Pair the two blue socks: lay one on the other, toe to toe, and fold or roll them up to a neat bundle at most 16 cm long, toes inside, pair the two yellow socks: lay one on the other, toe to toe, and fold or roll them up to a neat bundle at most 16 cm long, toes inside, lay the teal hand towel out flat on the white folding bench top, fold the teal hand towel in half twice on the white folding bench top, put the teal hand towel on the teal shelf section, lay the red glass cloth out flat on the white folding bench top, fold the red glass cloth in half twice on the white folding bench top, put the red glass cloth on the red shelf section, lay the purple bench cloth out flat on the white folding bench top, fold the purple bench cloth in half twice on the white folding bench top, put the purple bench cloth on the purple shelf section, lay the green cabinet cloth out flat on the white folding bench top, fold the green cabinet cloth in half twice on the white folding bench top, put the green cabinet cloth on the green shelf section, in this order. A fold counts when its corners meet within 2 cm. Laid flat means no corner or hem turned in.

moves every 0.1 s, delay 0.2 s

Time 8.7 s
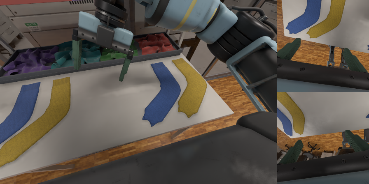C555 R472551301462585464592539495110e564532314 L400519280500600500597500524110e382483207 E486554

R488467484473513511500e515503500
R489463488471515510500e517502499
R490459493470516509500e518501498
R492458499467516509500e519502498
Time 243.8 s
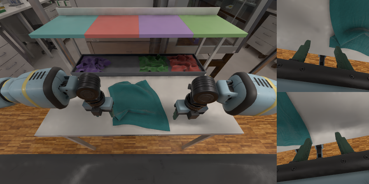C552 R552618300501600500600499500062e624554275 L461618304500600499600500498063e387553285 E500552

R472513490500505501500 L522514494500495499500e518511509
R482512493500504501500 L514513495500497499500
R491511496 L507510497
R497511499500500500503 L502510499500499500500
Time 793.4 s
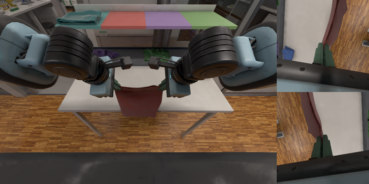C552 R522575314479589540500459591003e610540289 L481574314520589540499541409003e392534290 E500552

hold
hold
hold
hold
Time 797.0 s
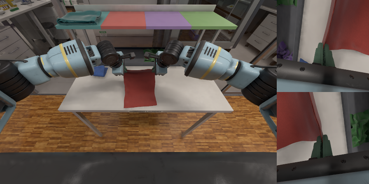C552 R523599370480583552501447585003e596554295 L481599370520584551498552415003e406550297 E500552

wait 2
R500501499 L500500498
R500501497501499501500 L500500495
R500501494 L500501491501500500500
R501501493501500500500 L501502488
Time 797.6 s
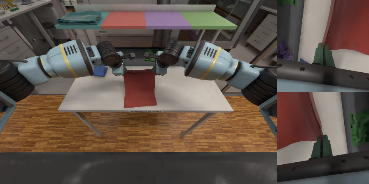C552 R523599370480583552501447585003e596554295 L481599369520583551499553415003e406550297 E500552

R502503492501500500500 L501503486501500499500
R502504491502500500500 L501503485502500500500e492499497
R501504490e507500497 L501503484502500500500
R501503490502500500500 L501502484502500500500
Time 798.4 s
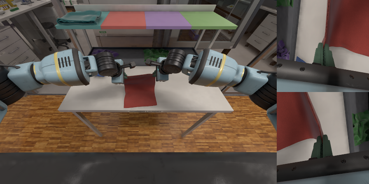C552 R524601362479580556500443582003e602556292 L482601357521581555499557418003e401551295 E500552

R501515484504500500500 L501515483504499500500
R501515484504500500500 L501515484504499500500
R502517484504500500500 L501516484504500500500
R502516485504500500500 L500516484504500500500
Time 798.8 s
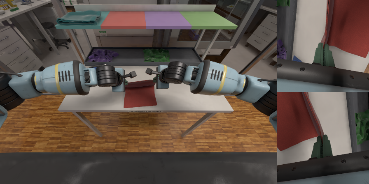C552 R524607355479577560500439579003e606560289 L483607350520577560500561421003e398555293 E500552

R501514487504500500500 L500514486504500500500
R501512489 L500512489503500500500
R501509493502501499500 L500509493502500500500
R501506495 L500506495
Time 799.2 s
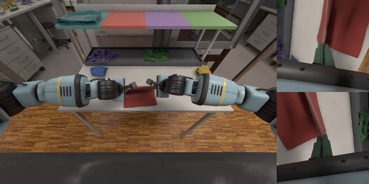C552 R525613349478573564500434575003e608565286 L483613344521574564500566425003e397561291 E500552

R500502498501500500500
hold
hold
R501502498501500500500 L500502498501500500500
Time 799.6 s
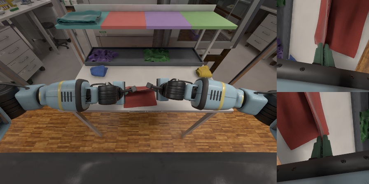C552 R525615347479572566500433574003e609567285 L483616342521573565500566425003e397563290 E500552

R501504496502500500500 L499504495503500500500
R500508493503501499500 L499507492504500501500
R501510490505501499500 L499509490505500501500e499507497
R501512488506501500500 L500512488505500500500
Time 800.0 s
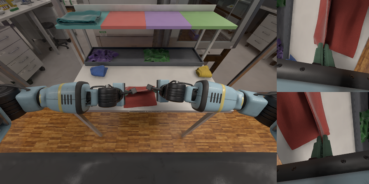C552 R525617346479571567500432573003e609568284 L483617341521571567500568427003e396564290 E500552

R501513488506501500500 L500512487506500500500
R501513488506501499500e501510494 L499512488506500500500
R501511490506500499500 L498511490506500500500
R501510492505500500500 L499510491505500500500
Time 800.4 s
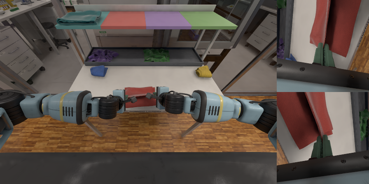C552 R525622341480566573501426567003e610573281 L483622336521566572499574433003e396569288 E500552

R501511492505500500500 L499510492505500501500
R501509493505501500500 L499509493506500501500
R501510493505501500500 L499510492506500500500
R501509493505500500500 L499509493505500500500
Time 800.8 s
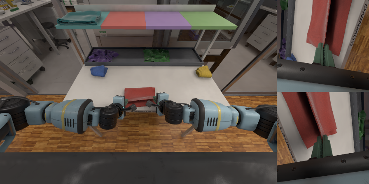C552 R525627337480560577500421561003e610578279 L483626332521560577499579439003e396574286 E500552

R501508494505500499500 L498508494504500500500
R501506496504501499500 L499506496503500500500
R500504497 L499505497502499500500
R501502499501500500500
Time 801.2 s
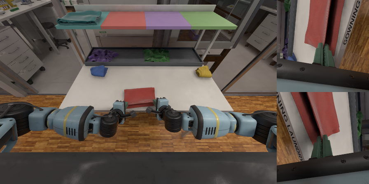C552 R525630334480554581500417556003e610582276 L483630329522555581499583444003e396579283 E500552

hold
hold
hold
R500499501500501500515 L499499501501500501514
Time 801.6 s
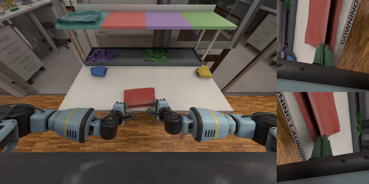C552 R525631333479553582500416554003e610583275 L483631329521554582499584445003e396580282 E500552

R500498502500501500510 L499498502501500501510
R499497502 L500497502
R500497503500500499505 L500497502500500500506
R500496502 L500496502
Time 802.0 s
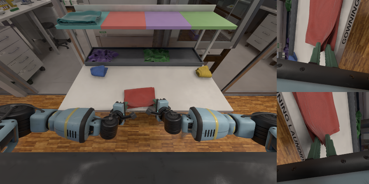C552 R525630334480553582501416554013e610583275 L483630329520553582499584446013e396580283 E500552

R500496502500500500507 L501496502500500500507
R500497502 L501497502
R500497501 L500497501
R500498499 L500498500
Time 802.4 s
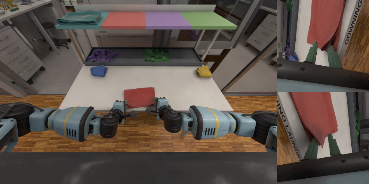C552 R525629335480553582500416554026e610583276 L483629330521553582499584446026e396579283 E500552

R499499497 L500499497
R499500494 L500500494e500499501
R500500492500500500504 L499500492500500500504
R501500491 L500499491
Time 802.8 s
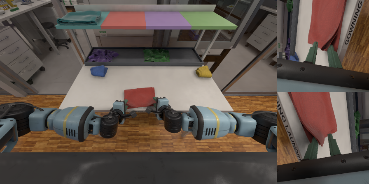C552 R525628334480553582500416554026e610582276 L483628329521553582499584446026e396579283 E500552

R500500490 L500500490
R499500491 L500500491
R500499492 L500499493
R500496494498500500500e501495503 L500497494497500500500
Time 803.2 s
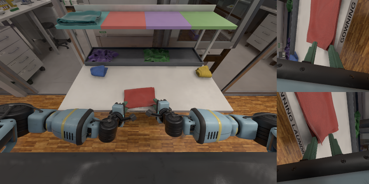C552 R525628330480553582500416555030e611583275 L483628325521553582499584446030e396579283 E500552

R500494495495500500505 L500495495495500500505
R500493497494500500500 L500493496494499500500
R500494497495500500500 L500494497495499500500
R500496498497500500500 L501496498497500500500
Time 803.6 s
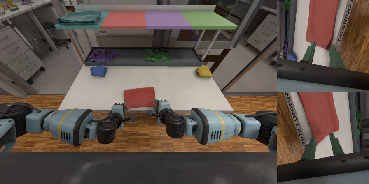C552 R525626327480557580500419558035e611582275 L483626323520557580499582442035e395579283 E500552

hold
hold
hold
R500500503498500500500 L500500502498500500500
R499500505495500500504 L501500505495500500504
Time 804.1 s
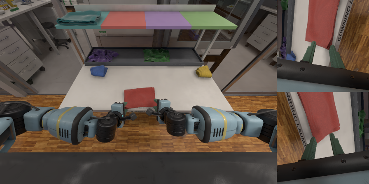C552 R525625327480560578500421561035e612580276 L483625322520560577499579439035e395577283 E500552

R499500509492501500500 L501500510492500501500
R499501513489501499500 L502501514489500501500
R499500516487500499500 L503501516487500500500e505483511
R498499518486500499500 L504500517485499500500
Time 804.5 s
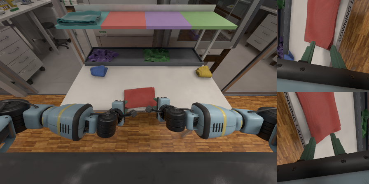C552 R525625329481565574501425566039e611578278 L483625324520565573498575434039e396575285 E500552

R498500518485501499500 L505499517484499501500
R498499518485501500500 L504499517485500501500
R498499515486501500500 L503499516486500501500
R499499513488501500500 L503499514488499500500
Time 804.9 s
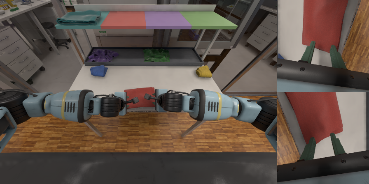C552 R524625336483579559500440580039e608572283 L485625331518579558499559419039e399568289 E500552

R499499509491500500500 L503499510491499500500
R499498507494500500500e494492506 L502499506494500500500
L501499503
R500500501499500500500
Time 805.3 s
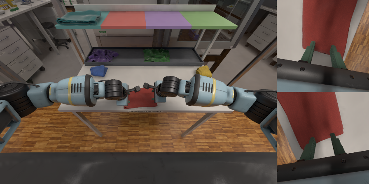C552 R523624342483588544501455590039e604569287 L486625337517589543499544410039e403564293 E500552

hold
R500500500
hold
R500502499 L500502499
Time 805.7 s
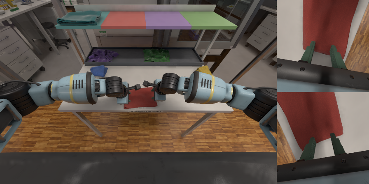C552 R523625343483589541501458591039e603567289 L486625338517589541499542409039e403564293 E500552

R500505498 L500505499
R500509498 L500508498
R500511497500500499500 L501510498
R501511497 L501512498
R501511497501500500500 L501511498
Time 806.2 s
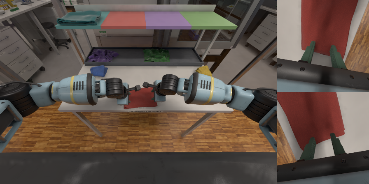C552 R523627342483589541501458591039e603568288 L486626338517589541499542409039e403565293 E500552

R501509498 L501508498
R500506498 L501506498
hold
hold
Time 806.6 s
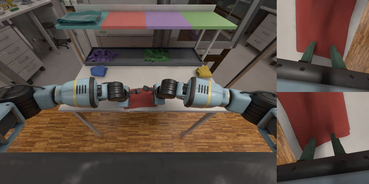C552 R523631341483589542501457590039e603571287 L487631337517589541499542409039e404567292 E500552

hold
R500503498 L500503498
R500503495 L500503497
R500503492 L500503494
R501503489 L500503492
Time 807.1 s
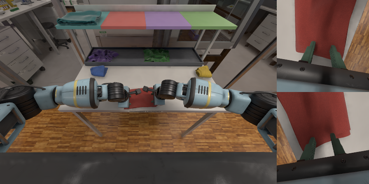C552 R523631341483589543501457590038e603571287 L487631337517589541499542409039e404568292 E500552

R501503487499499500500 L500504491
R501503485 L499504491
R501503484 L499504490499499501500
R500503484 L499504490e500499500
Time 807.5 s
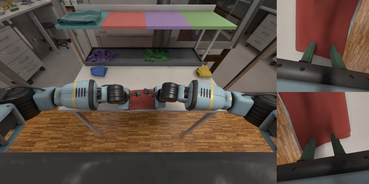C552 R523631336483589542500457590038e604572286 L487631334518589542499542409038e403568292 E500552

R500504486 L500504490
R501504488499500499500 L500504491
R501504490 L500504493
R500504493499500500500 L499504495
